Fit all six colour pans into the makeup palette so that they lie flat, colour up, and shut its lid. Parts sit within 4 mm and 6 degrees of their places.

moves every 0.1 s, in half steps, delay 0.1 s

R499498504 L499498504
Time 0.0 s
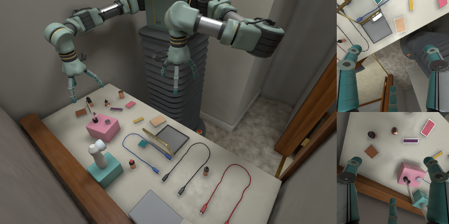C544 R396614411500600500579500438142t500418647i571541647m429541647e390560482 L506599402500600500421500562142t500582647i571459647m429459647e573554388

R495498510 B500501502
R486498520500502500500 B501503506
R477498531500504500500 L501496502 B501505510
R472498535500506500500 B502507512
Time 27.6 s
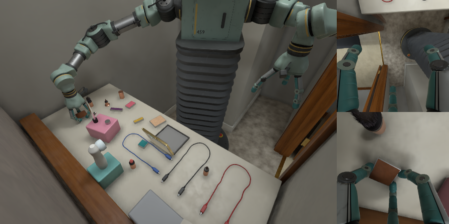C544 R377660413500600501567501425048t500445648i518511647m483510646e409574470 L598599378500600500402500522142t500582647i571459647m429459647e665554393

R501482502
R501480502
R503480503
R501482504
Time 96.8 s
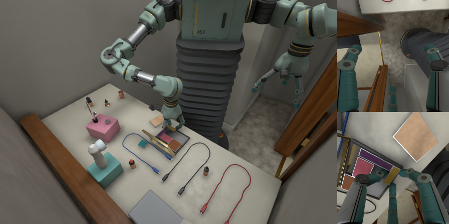C544 R498658389500600500562500578033t500476649i522512647m478513647e437584421 L598599377500600500402500522142t500582647i571459647m429459647e665553393

Rt500498499
Rt500498500
hold
hold
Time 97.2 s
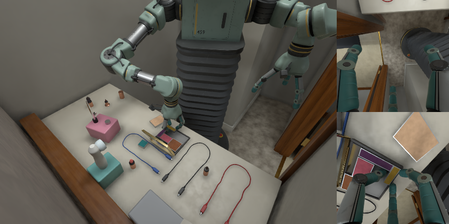C544 R498658389500600500562500578035t500474648i522512647m477513647e437584421 L598599377500600500402500522142t500582647i571459647m429459647e665553393

R501492502
R501486502
R499478503t500501499
R496472508500502500500t500502499i501501500
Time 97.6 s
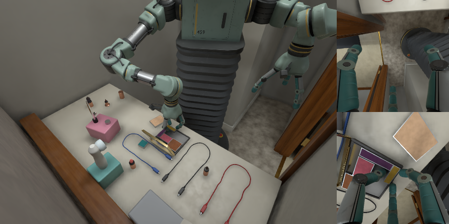C544 R498657389500600500562500578035t500474648i522512647m477513647e437583421 L598599377500600500402500522142t500582647i571459647m429459647e665553393

R485470531500510500500t500503499
R471472557500520500500t500502499
R456484581500528500500t500502499
R450498592500530500500
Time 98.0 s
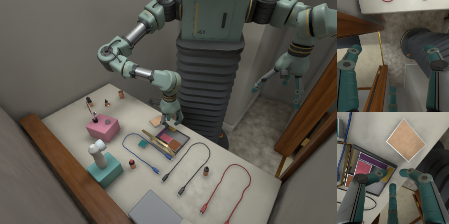C544 R496652394500600500567500574034t500476647i522513647m477513647e435581423 L599599377500600500402500522142t500582647i571459647m429459647e665553393

R454512586500528500500
R462518568500522500500
R477514544500514500500
hold
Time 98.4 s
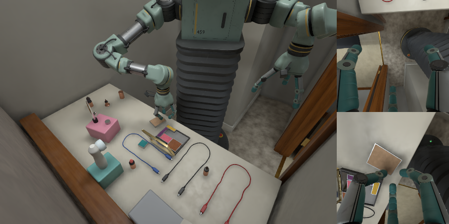C544 R489654406500600500577500564034t500477647i523513647m477513647e426583434 L598599378500600500402500522142t500582647i571459647m429459647e665553393

hold
hold
hold
R499498503
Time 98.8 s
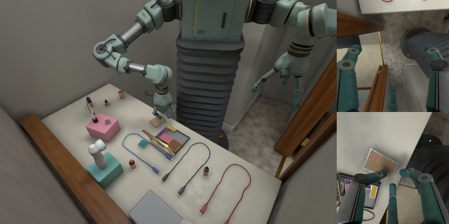C544 R488655408500600500578500562034t500477647i523513647m477513647e425584436 L598599377500600500402500522142t500582647i571459647m429459647e665553393

Rt500495500i497498500m503498500
Rt500492502
Rt500492502i497498500m503498500
Rt500492502i497499500m503499500
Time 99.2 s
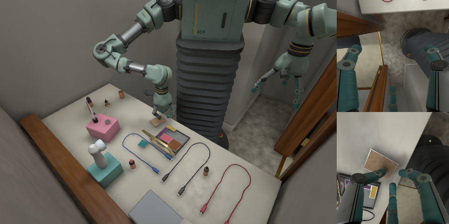C544 R488655408500600500578500562034t500471648i520512647m480511647e425584436 L598599377500600500402500522142t500582647i571459647m429459647e665553393

Rt500491501
Rt500491501
Rt500491501
Rt500491501
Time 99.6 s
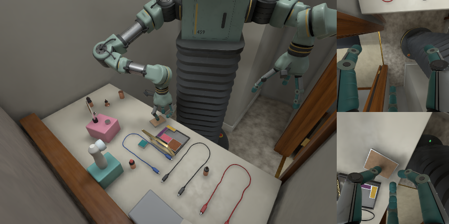C544 R488655408500600500578500562038t500461649i518511647m482511647e425584436 L598599377500600500402500522142t500582647i571459647m429459647e665553393

Rt500491500
Rt500491500
Rt500491500
Rt500491500
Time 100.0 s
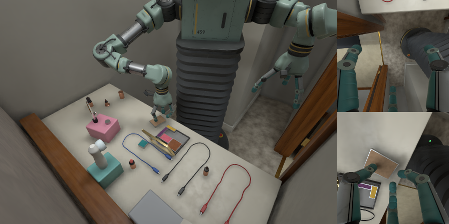C544 R488655408500600500578500562046t500449650i518511647m482511647e425584436 L598599377500600500402500522142t500582647i571459647m429459647e665553393

Rt500491499
Rt500491499
Rt500498498
Rt500492499
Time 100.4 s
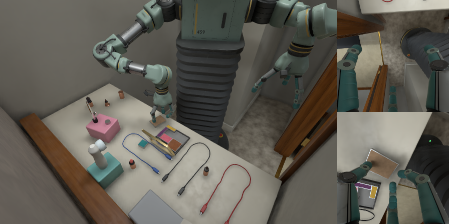C544 R488655408500600500578500562053t500438649i518511647m482511647e425584436 L598599377500600500402500522142t500582647i571459647m429459647e665553393

Rt500496500
Rt500498500
Rt500498500
hold
